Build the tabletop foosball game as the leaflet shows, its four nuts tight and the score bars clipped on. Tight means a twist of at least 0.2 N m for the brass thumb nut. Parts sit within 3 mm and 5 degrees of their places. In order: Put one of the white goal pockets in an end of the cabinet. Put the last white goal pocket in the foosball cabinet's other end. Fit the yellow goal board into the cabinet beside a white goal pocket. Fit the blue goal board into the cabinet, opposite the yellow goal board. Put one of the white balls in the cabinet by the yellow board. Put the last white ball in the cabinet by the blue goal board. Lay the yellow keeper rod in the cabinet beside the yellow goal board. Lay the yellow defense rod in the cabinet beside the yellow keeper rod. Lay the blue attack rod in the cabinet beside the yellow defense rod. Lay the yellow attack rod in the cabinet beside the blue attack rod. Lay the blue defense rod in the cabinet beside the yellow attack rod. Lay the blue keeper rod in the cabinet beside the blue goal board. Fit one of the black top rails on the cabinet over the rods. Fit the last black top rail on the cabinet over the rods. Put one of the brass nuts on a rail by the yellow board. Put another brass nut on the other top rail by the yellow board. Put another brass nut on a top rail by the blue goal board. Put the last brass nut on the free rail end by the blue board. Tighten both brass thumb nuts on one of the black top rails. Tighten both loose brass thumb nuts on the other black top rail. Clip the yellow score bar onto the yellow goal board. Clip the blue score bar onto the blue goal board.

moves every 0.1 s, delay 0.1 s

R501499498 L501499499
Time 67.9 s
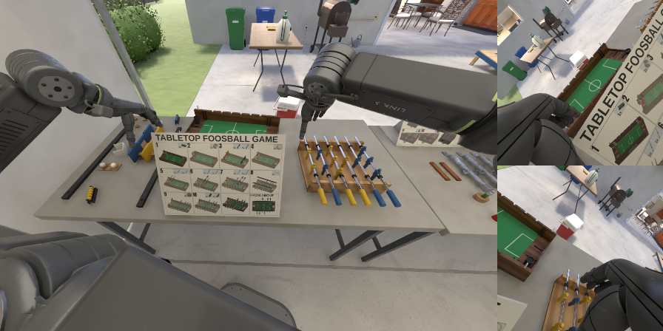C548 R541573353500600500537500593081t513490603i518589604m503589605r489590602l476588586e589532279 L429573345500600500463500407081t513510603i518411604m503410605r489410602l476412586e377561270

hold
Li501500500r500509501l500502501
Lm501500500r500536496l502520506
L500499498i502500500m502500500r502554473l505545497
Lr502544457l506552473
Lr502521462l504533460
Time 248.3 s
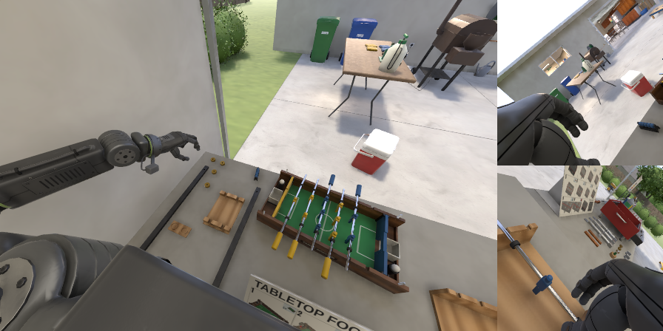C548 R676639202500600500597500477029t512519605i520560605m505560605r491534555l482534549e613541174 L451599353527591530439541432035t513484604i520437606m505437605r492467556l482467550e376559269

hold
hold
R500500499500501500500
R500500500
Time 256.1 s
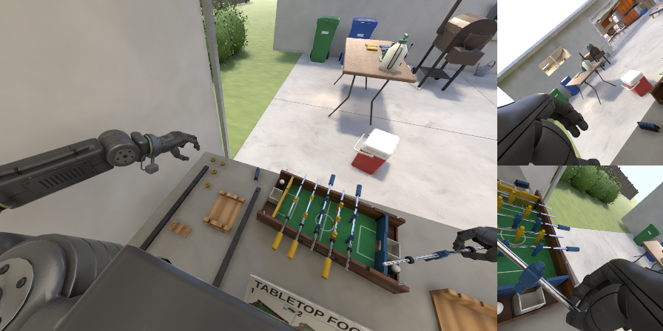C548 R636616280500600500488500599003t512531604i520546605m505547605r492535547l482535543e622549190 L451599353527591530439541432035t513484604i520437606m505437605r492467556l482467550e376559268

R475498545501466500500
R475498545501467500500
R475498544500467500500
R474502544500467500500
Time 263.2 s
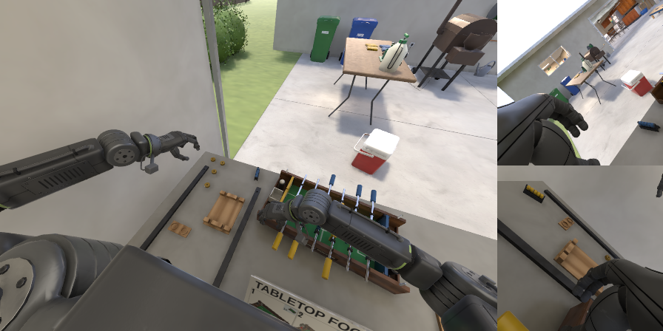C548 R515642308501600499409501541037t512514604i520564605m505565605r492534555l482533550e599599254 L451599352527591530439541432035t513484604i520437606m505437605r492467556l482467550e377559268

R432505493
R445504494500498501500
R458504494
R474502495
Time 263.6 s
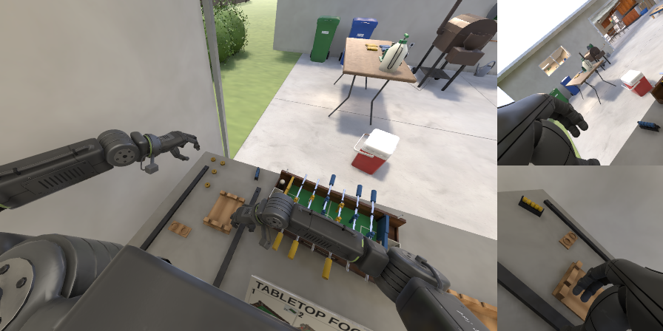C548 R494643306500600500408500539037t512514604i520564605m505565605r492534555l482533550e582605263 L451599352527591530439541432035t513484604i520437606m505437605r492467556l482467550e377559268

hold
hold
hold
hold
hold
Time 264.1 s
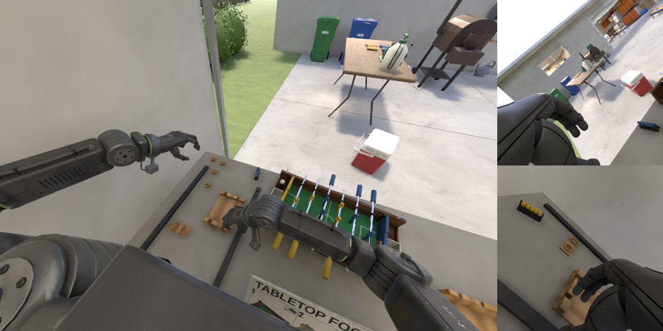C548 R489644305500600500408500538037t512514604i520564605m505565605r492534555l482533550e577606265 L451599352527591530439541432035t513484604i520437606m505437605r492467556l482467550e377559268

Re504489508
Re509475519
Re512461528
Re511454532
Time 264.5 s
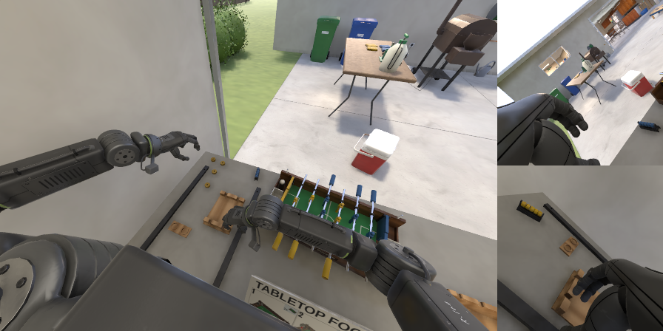C548 R488644305500600500408500538037t512514604i520564605m505565605r492534555l482533550e578604267 L451599352527591530439541432035t513484604i520437606m505437605r492467556l482467550e377559268

Re507450532
R501499499e502448531
Re498452527
hold
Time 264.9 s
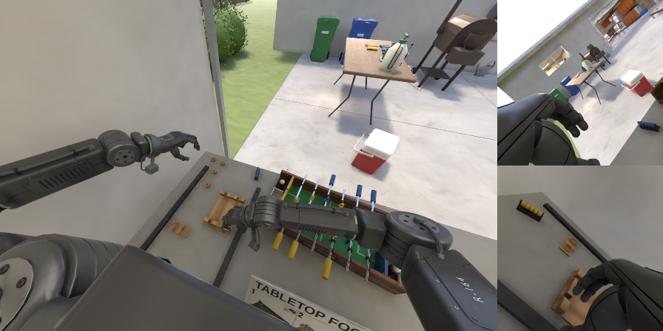C548 R488644305500600500408500538037t512514604i520564605m505565605r492534555l482533550e581589276 L451599352527591530439541432035t513484604i520437606m505437605r492467556l482467550e377559268

hold
hold
hold
hold
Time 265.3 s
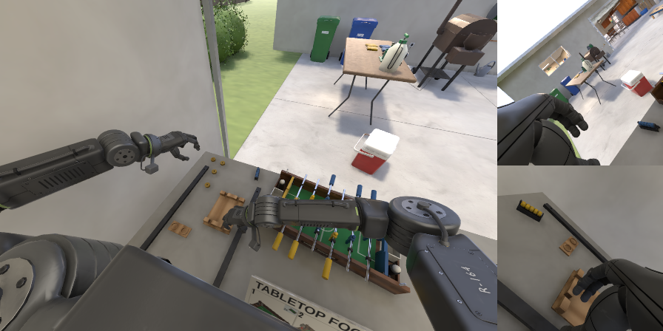C548 R489644305500600500408500539037t512514604i520564605m505565605r492534555l482533550e581581281 L451599352527591530439541432035t513484604i520437606m505437605r492467556l482467550e377559268

R500517500
R499534501
R498551500e486525494
R498556499
R499552497
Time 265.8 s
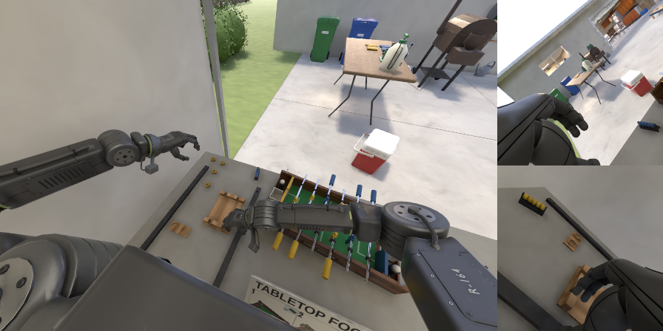C548 R488653306500600499408500539037t512514604i520564605m505565605r492534555l482533550e579585280 L451599352527591530439541432035t513484604i520437606m505437605r492467556l482467550e377559268

R499543498
R500528498
hold
R502516498499500497500m501505503
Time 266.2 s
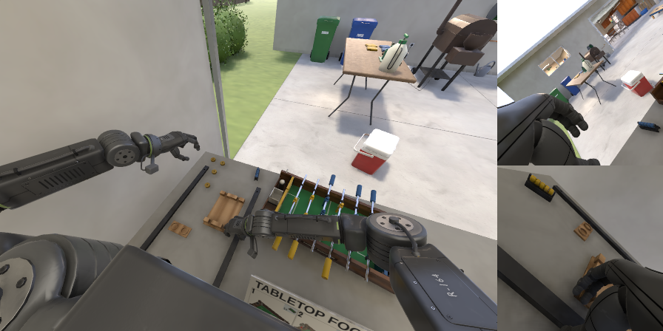C548 R487665306498600501408498538035t512514604i520564605m505560603r492534555l482533550e575592278 L451599353527591530439541432035t513484604i520437606m505437605r492467556l482467550e377559268

Rm501505504
Rm501506504
R502515498m501507505
R503516498m501509505
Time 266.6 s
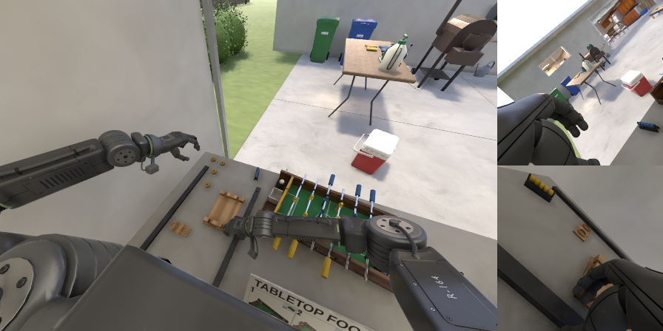C548 R487665307496600503408495538035t512514604i520564605m505560602r492534555l482533550e575593278 L451599353527591530439541432035t513484604i520437606m505437605r492467556l482467550e376559269

R504518499496500494500
R504521499m501510505
R505523500495500493500m501510505
R505524499m501510505
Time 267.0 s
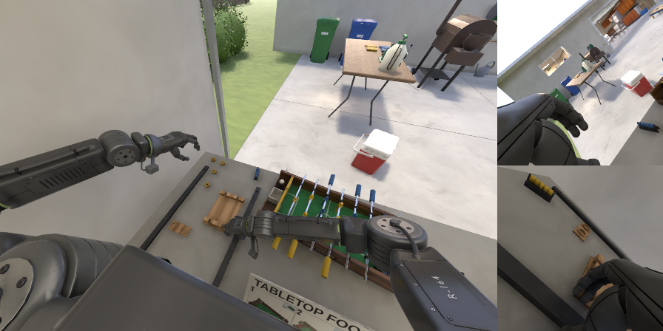C548 R487665308496600503408495538036t512514604i520564605m506561603r492534555l482533550e575593278 L451598353527591530439541432035t513484604i520437606m505437605r492467556l482467550e376559270

R499501502500500500500m501510506
Rm500510506
hold
hold
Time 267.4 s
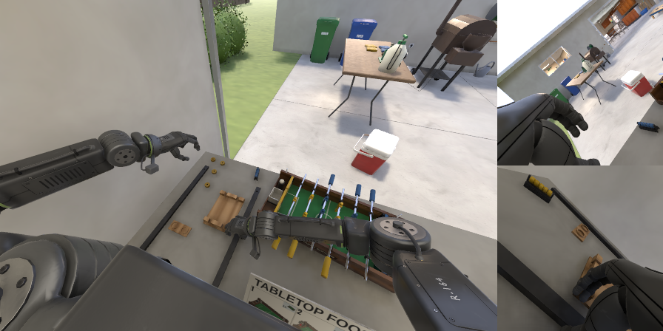C548 R487665307494600504408492538037t512514604i520564605m507563607r492534555l482533550e577594277 L451599353527591530439541432035t513484604i520437606m505437605r492467556l482467550e376559269

Rm499512502
R499502500m499513501
R499498501m498514500
R499494501
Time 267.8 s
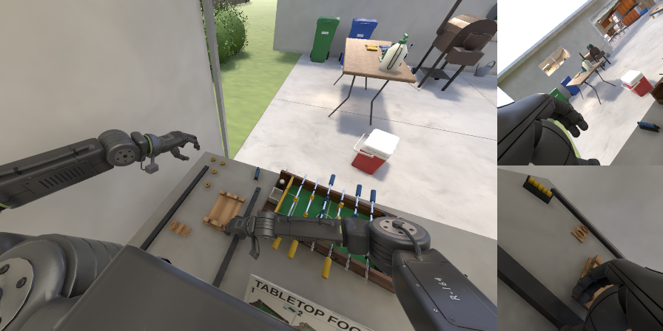C548 R487665307494600504408493538036t512514604i520564605m506561608r492534555l482533550e576593277 L451598353527591530439541432035t513484604i520437606m505437605r492467556l482467550e376559269

R499489500498500497500m498515500
R499486497498500496500 L500500499
R499484494497500495500m499511500
R500485493496500494500
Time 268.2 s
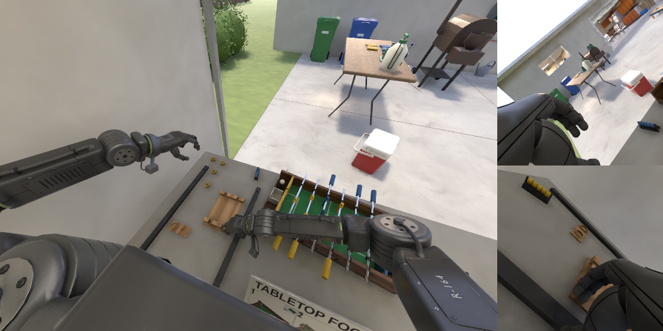C548 R487662307497600502408496538040t512514604i520564605m504569607r492534555l482533550e577592277 L451599353527591530439541432035t513484604i520437606m505437605r492467556l482467550e377559268

Rm501496499
R501494496498500497500m501490499
R501498498m501490499
hold
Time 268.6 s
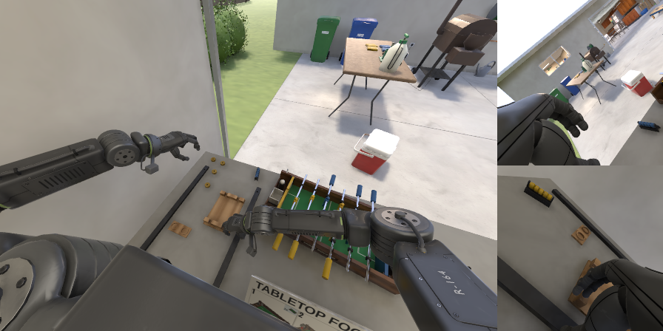C548 R488659305502600499408502538041t512514604i520564605m505571606r492534555l482533550e576588279 L451599352527591530439541432035t513484604i520437606m505437605r492467556l482467550e377559268

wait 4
R501500499
hold
hold
R501511495501500501500t500502500i500498500m500498500
R500522492501501502500t501504500i499498500m500497499
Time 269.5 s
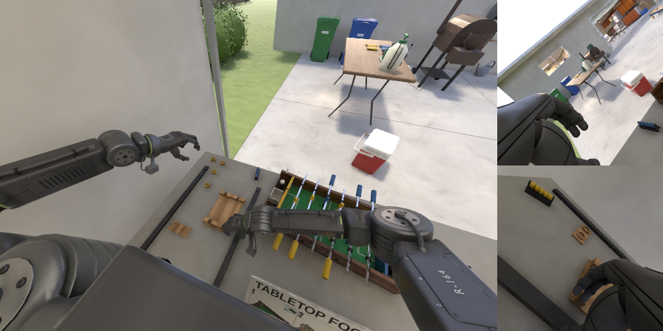C548 R488659305503600499408503538038t512514604i520564605m505565606r492534555l482533550e576588279 L451599352527591530439541432035t513484604i520437606m505437605r492467556l482467550e377559268

R500529492t500501500m500498500
R500527494
R500519496t500499500
hold
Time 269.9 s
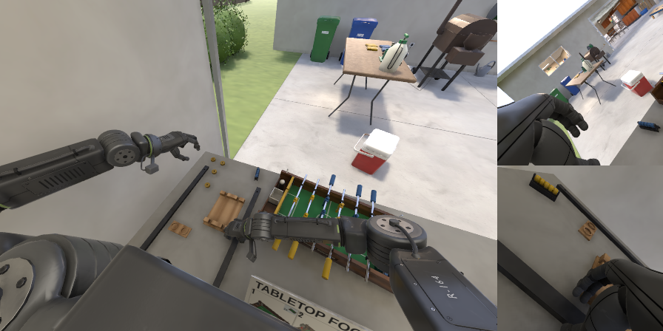C548 R487666303501600499408501539034t513516604i519562605m505563605r492534555l482533550e575594276 L451599352527591530439541432035t513484604i520437606m505437605r492467556l482467550e377559268

hold
Ri501501500
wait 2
R501500499t500505500i500496500m500495500
R501499499
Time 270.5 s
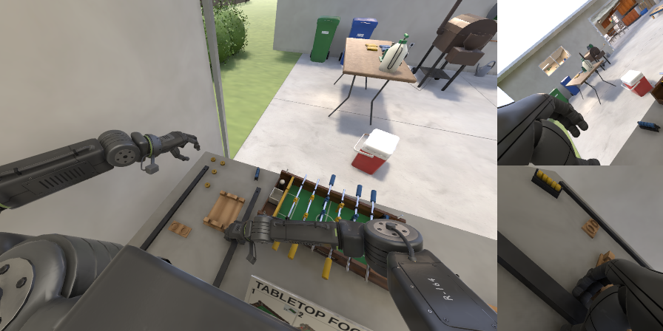C548 R487668303500600500408501539034t512516604i520562605m505562605r492534555l482533550e575595276 L451599352527591530439541432035t513484604i520437606m505437605r492467556l482467550e377559268

Rt500505500i500495500
Rt500504500i500495500m500495500
R500498499t500504500i500495500m500495500
Rt500504500i500495500m500495500
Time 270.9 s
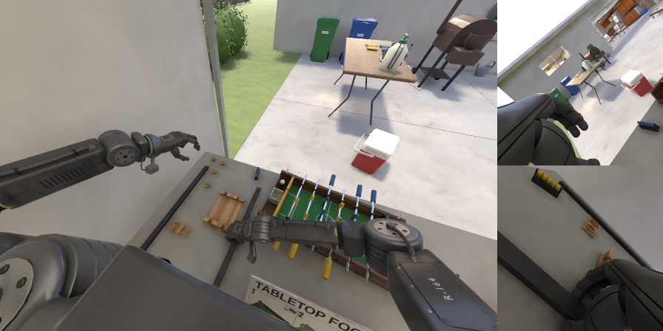C548 R487668303501600499408501539023t513521604i520557605m505557605r492534555l482533550e575595276 L451599352527591530439541432035t513484604i520437606m505437605r492467556l482467550e377559268

R500497498t500502500i500495500m500501500
R500497498t500503499i500499499m500498499
R500496498t501510497i499497499m500495498r499500499l500500499
R500494499t502517495i498493498m500492497r499500497l500500498
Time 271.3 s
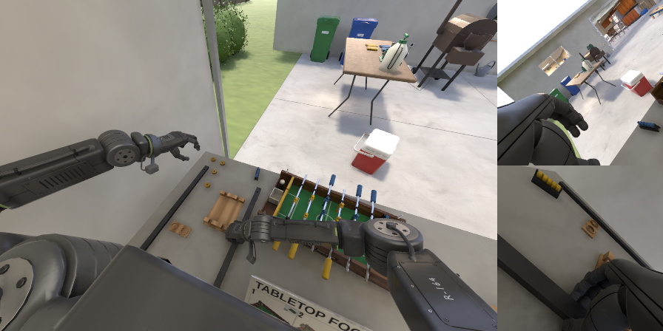C548 R487668303501600499408501539020t513522605i520554606m505555605r492534555l482533550e575595276 L451599352527591530439541432035t513484604i520437606m505437605r492467556l482467550e377559268

R500485500t502518494i498492497m500491496l501500498e502489506
R501472500i499491497l501500498
R501454500r500500498l501501498
R502439500500501500500t501517495r500500498
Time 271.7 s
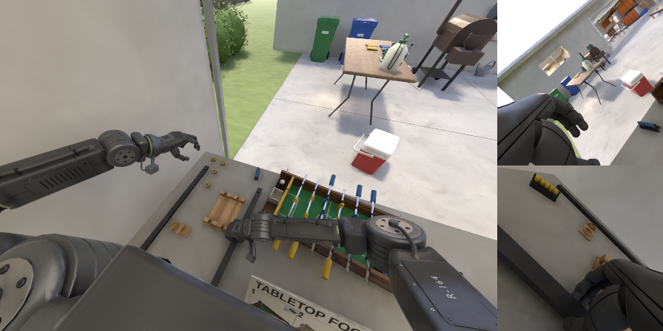C548 R487664303501600499408501539017t513524604i519554605m505554605r491534553l482533548e576592277 L451599352527591530439541432035t513484604i520437606m505437605r492467556l482467550e377559268

R508430503500504499500m499491497r500500498l500500498
R517430506500508499500
R531442512499515499500r500500498l500500498e528467500
R543456518499521500500
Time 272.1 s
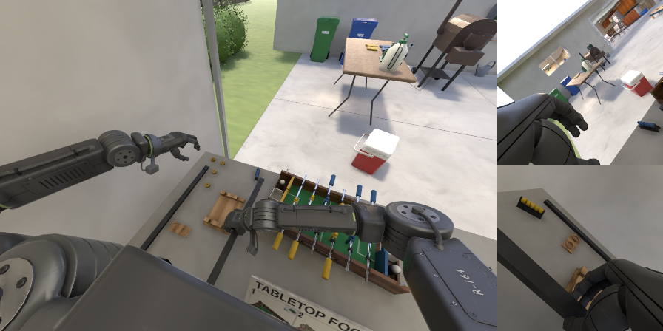C548 R489644304501600500409501543017t513524604i520554605m505554605r491534550l482533546e581582280 L451599352527591530439541432035t513484604i520437606m505437605r492467556l482467550e377559268

R552472521499525500500
R556482522500526500500m500491496r500501498l500501499
R559490523500527499500
R560494524500527499500
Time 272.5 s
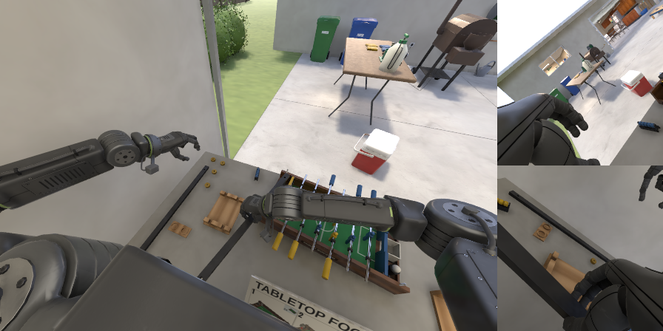C548 R504632310501600498423502563017t513524604i520554605m505554605r492534549l482534544e593576275 L451599352527591530439541432035t513484604i520437606m505437605r492467556l482467550e377559268

R560495525500527499500
R560495525500527500500e525494478
R559494526500527500500e522493480
R559494526500527499500e519493482
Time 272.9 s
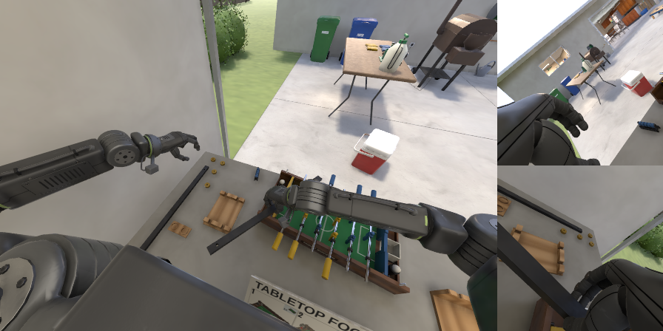C548 R523630319501600498445502584017t513524604i520554605m505554605r492534548l482534544e603575267 L451599352527591530439541432035t513484604i520437606m505437605r492467556l482467550e377559268

R558495525500527499500e515495484
R557497524500527499500e513495486
R557498523500528500500
R558498523501527500500
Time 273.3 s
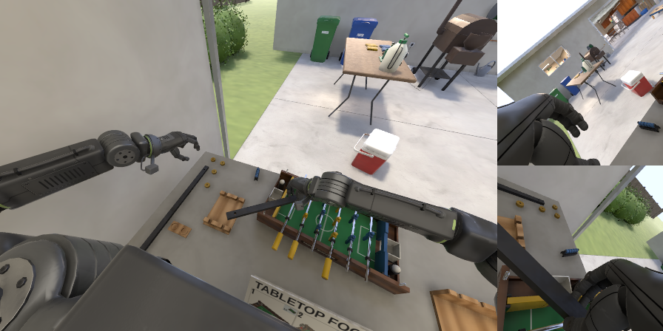C548 R542629327500600497473503596017t513524604i520554605m505554605r492534548l482534544e609573261 L451599352527591530439541432035t513484604i520437606m505437605r492467556l482467550e377559268

R559497523501527499500
R560496524501527499500
R559495524500527499500
R558494524500527500500
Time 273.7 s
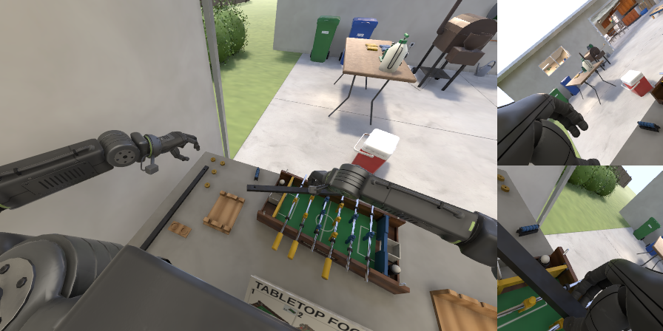C548 R560628335499600497503503600017t513524604i520554605m505554605r492534548l482534544e612572258 L451599352527591530439541432035t513484604i520437606m505437605r492467556l482467550e376559268

R557495524500527500500e500495502
R556498523500527499500e497496506
R550509520500524499500e494502508
R541522517500520499500e491509508
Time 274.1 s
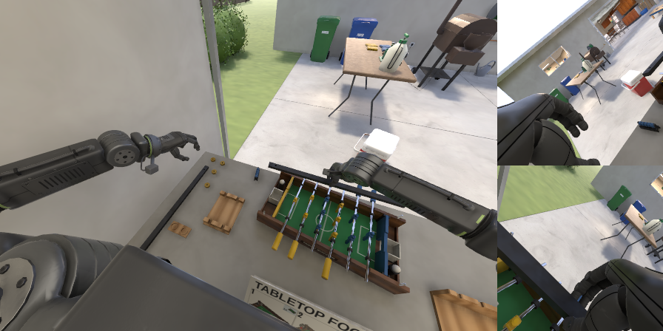C548 R579627343498600497533503594017t513524604i520554605m505554605r492534548l482534544e612571258 L451599352527591530439541432035t513484604i520437606m505437605r492467556l482467550e376559268

R528531511501513499500e490514507
R516532506501507499500e491515505
R507524501e494511503
hold
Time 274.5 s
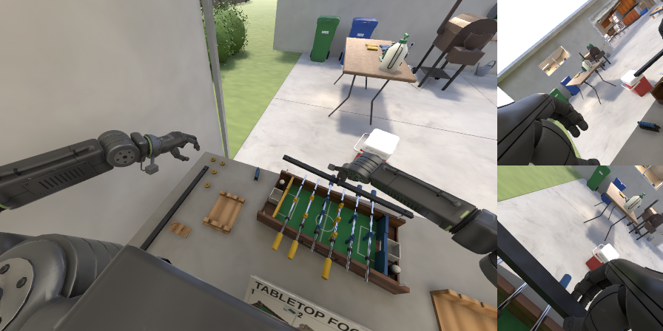C548 R590635348498600497550503587017t513524604i520554605m505554605r492534548l482534544e609574260 L451599352527591530439541432035t513484604i520437606m505437605r492467556l482467550e376559267

hold
R499500499500500500500
hold
R500499499
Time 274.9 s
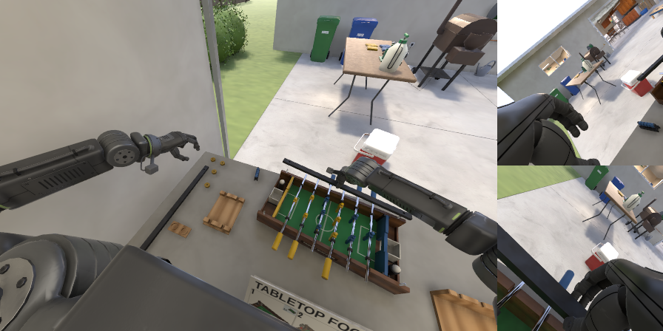C548 R591639348499600498550503586017t513524604i520554605m505554605r492534548l482534544e609576260 L451599352527591530439541432035t513484604i520437606m505437605r492467556l482467550e376559268

R500501498500500499500
R501504497500500498500
R500507496499500497500
R501509496499500496500
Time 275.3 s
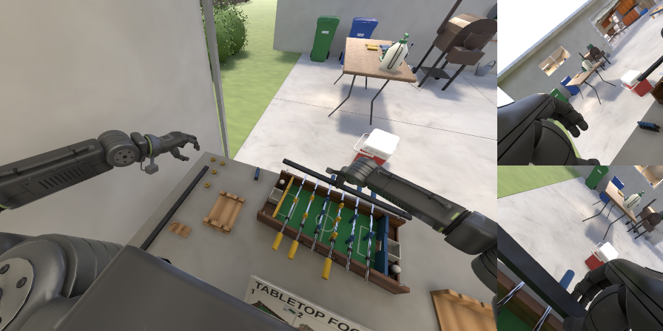C548 R591639348499600497550503586017t513524604i520554605m505554605r492534548l482534544e608576260 L451599352527591530439541432035t513484604i520437606m505437605r492467556l482467550e376559268

R500510497
R499510498499499497500
R499507498
R499504498500500499500
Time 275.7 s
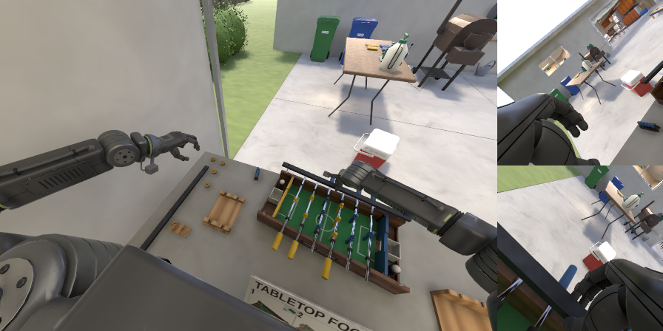C548 R591643347503600496550502586017t513524604i520554605m505554605r492534548l482534544e607577261 L451599352527591530439541432035t513484604i520437606m505437605r492467556l482467550e376559268

hold
hold
hold
hold
hold
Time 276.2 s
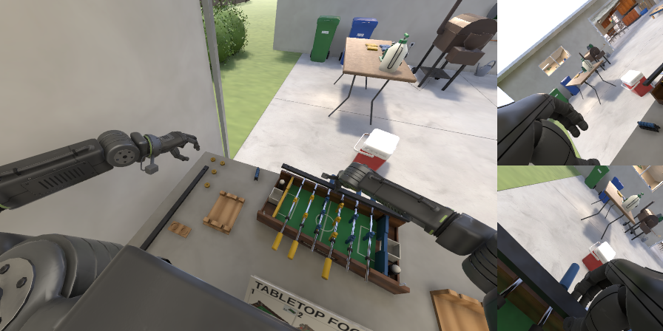C548 R591644347504600496550502586017t513524604i520553605m505554605r492534548l482534544e607578261 L451599352527591530439541432035t513484604i520437606m505437605r492467556l482467550e376559268

R500500499
R501501499
hold
R501501499
R500501499
hold
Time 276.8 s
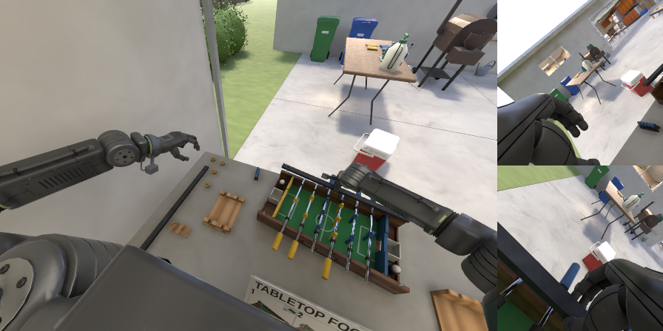C548 R591644347504600496550502586017t513524604i520553605m505554605r492534548l482534544e607578261 L451599352527591530439541432035t513484604i520437606m505437605r492467556l482467550e376559268

hold
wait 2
R500500498
hold
R500501497
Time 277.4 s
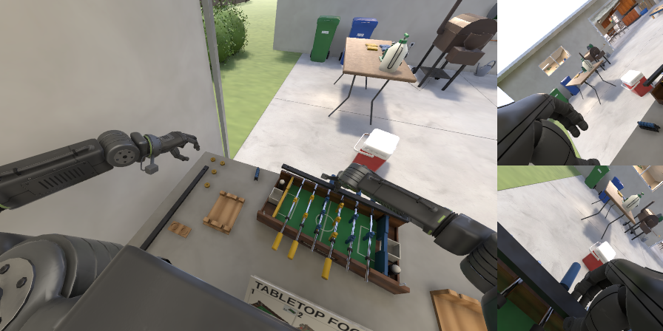C548 R591645347504600496550502586017t513524604i520553605m505554605r492534548l482534544e607579261 L451599352527591530439541432035t513484604i520437606m505437605r492467556l482467550e376559268

R500501497
R500501497
R500501498
R501501500
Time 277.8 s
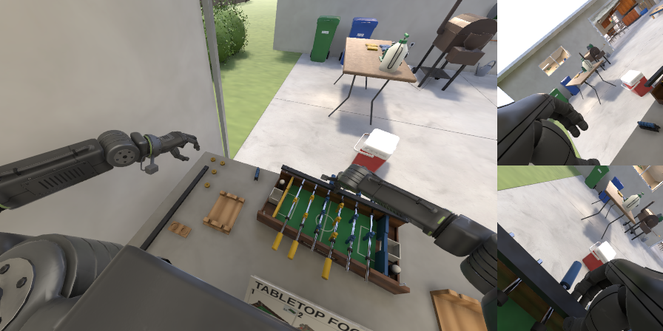C548 R591646346504600496550502586017t513524604i520553605m505554605r492534548l482534544e607579261 L451599352527591530439541432035t513484604i520437606m505437605r492467556l482467550e376559268

R501501501
R501501500
R500501498
R500501498
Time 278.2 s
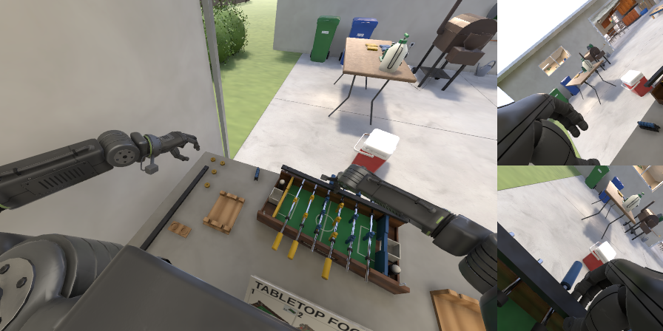C548 R591646347504600496550502586017t513524604i520553605m505553605r492534548l482534544e606579261 L451599352527591530439541432035t513484604i520437606m505437605r492467556l482467550e376559268

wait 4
R501501499
R501500500
R502500501
hold
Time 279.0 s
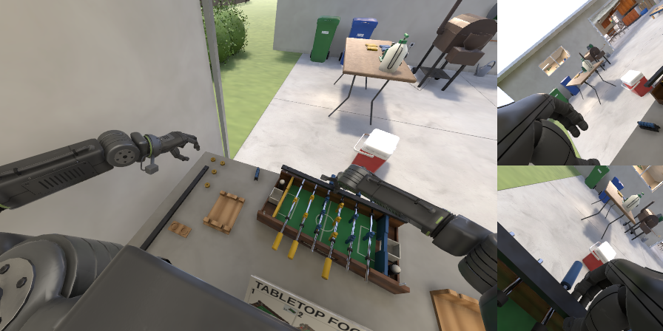C548 R591646347504600496550501586017t513524604i520553605m505553605r492534548l482534544e606579261 L451599352527591530439541432035t513484604i520437606m505437605r492467556l482467550e377559268

R502501501
hold
R500499499
R499499497
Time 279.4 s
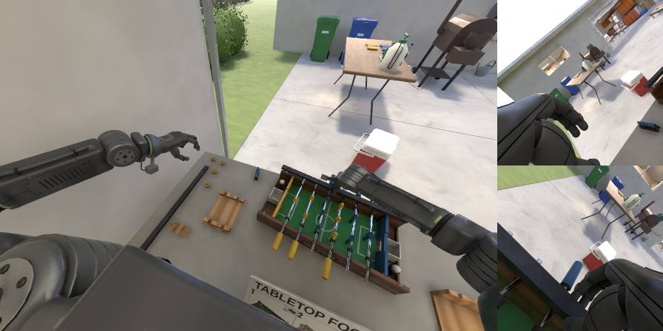C548 R591647347504600496550502586017t513524604i520553605m505553605r492534548l482534544e606580261 L451599352527591530439541432035t513484604i520437606m505437605r492467556l482467550e376559268

hold
R499500496
R500501497
R501501499
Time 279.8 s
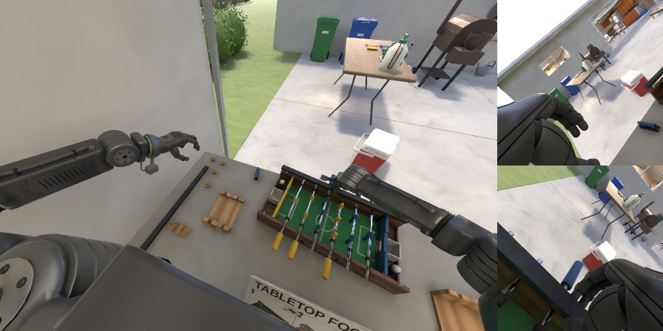C548 R591647347504600496550501586017t513524604i520553605m505554605r492534548l482534544e606580261 L451599352527591530439541432035t513484604i520437606m505437605r492467556l482467550e376559267

R501502499
hold
hold
R500500499
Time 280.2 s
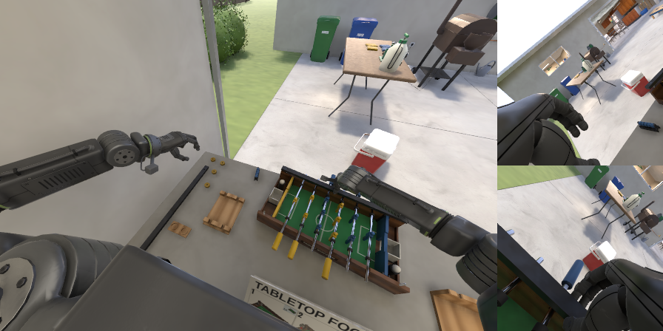C548 R591647347504600496550502586017t513524604i520554605m505554605r492534548l482534544e606580261 L451599352527591530439541432035t513484604i520437606m505437605r492467556l482467550e376559268

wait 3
R500501499
R501503499i499493498m499490495r500501499l500501499
R501503499
hold
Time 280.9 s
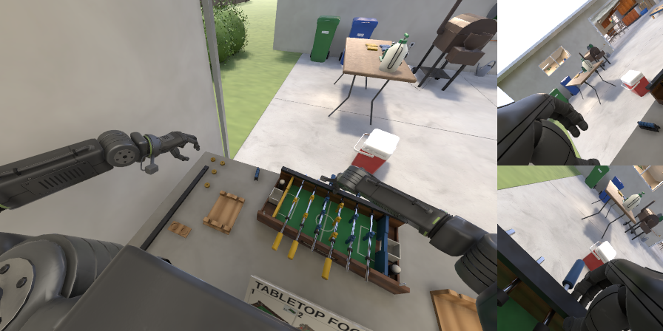C548 R591648347504600496550502586017t513524604i520554605m505554605r492535547l482535543e606580261 L451599352527591530439541432035t513484604i520437606m505437605r492467556l482467550e376559268

hold
hold
R500499498t501513496i499494498m500493497r500501500 L492510496498508502500
Rt500505499i500498500m500498499r500501500 L484523495496517505500
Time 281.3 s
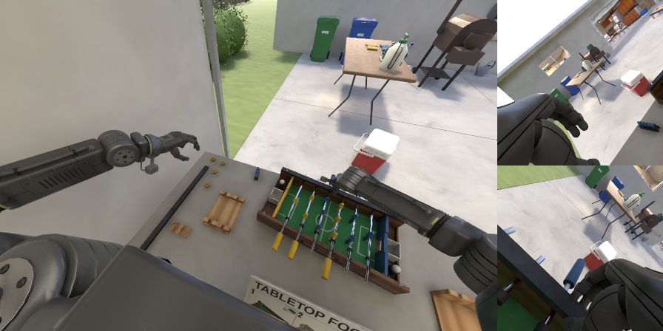C548 R591649347504600496550502586017t513524604i520554605m504553605r492535547l481535543e605581261 L451599352527591530439541432035t513484604i520437606m505437605r492467556l482467550e376559268

R500498498t500499500i500501500m500501500r500499500 L474537493494529508500
R500497499t500499500i500501500m500501500r500499500 L469545492493538510500
R500495499t500498500i500502500m500501500 L466552489493545512500
R500492498t500498500i500502500m500502500 L464556487495548513500
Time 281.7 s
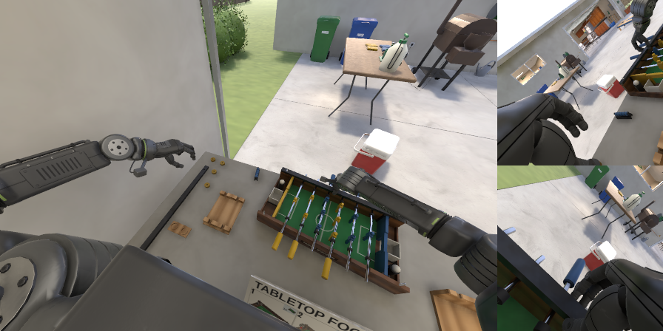C548 R591649347504600496550501586020t513522605i520555605m504555605r492535547l481535543e606581261 L444610350525595517421531447035t513484604i520437606m505437605r492467556l482467550e377559270

R501485497501499501500t500495500i500506500m500505500r500500501l500500501 L462558485497548515500
R502476495502499501500t500492500i500508500m500508500r500499503l501498502 L461558483498547515500
R507461485504497501500t500494500m501507500r500499506l500499502 L465554483500543515500
R511447472506494500500l501498504e532475465 L469547484501538514500
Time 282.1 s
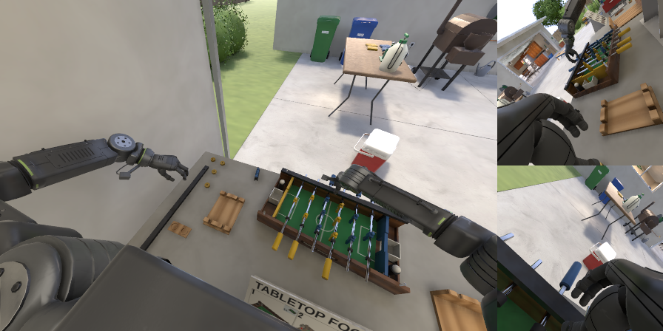C548 R591644346503600497550501587030t512518605i520561605m504560605r492535548l481535544e607579260 L432629346515599501401516494035t513484604i520437606m505437605r492467556l482467550e381558283

R518442454509490498500l500499503e541470444 L475537487502531511500e516501528
R523445439511487497500m500501500r500500502 L480527489502524509500e512505520
R527452430512485496500r500500502l500500501 L488517492501515506500
R530457428512484497500l500500501
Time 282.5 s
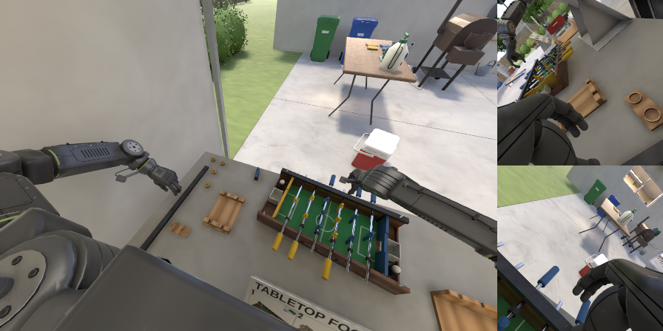C548 R596628335505600506542492591037t512514605i520564605m505564605r492534553l482533547e619571244 L422642341503600499405503532035t513484604i520437606m505437605r492467556l482467550e385557292

R531460428512484497500r500500502l500500501
R531461429512484498500l500500501
R530461429512484498500l501500502
R529462429512484499500
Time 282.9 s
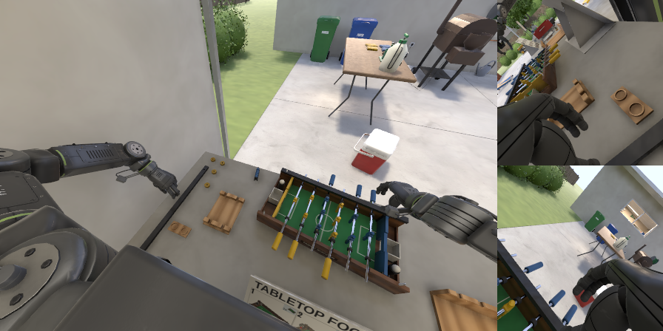C548 R605614313507597522525477594038t512514605i520564605m505565605r492534555l482533548e626562213 L420645341500600500408500538035t513484604i520437606m505437605r492467556l482467550e386558295

R526465436512486499500
R523469444511488500500
R518475457509490500500
R515481468507492500500e480475466
